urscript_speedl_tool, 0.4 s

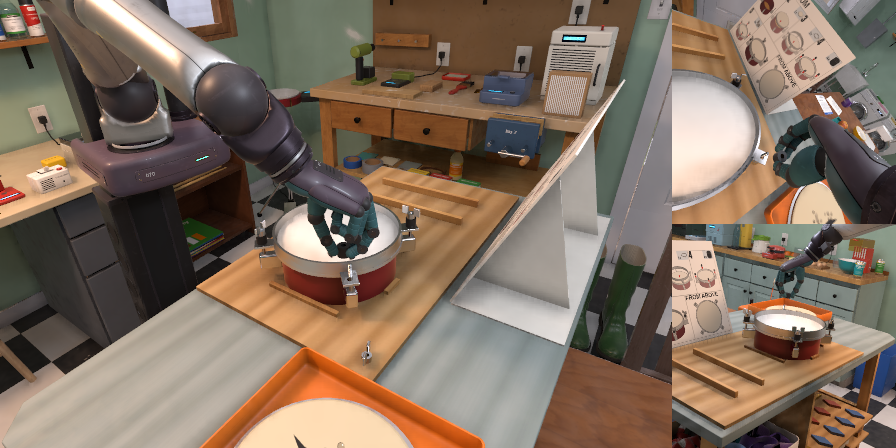R -7 324 499, 0 100 -1, 100 0 4, 10, tips 15 35 124, 24 60 125, 6 58 125, -10 43 56, -22 42 51. Base. Camera 469, -2 50 87, 100 5 0

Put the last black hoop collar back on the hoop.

speedl(in_tool([0.011, 0.005, 0.031, -0.02, 0.00, -0.06]), a=5)
rq_move(255)
set_thumb([0.000, 0.000, 0.000])
set_index([0.000, 0.000, 0.000])
set_middle([0.000, 0.000, 0.000])
set_ring([0.000, 0.000, 0.000])
set_little([0.000, 0.000, 0.000])
set_base([0.000, 0.000, 0.000])
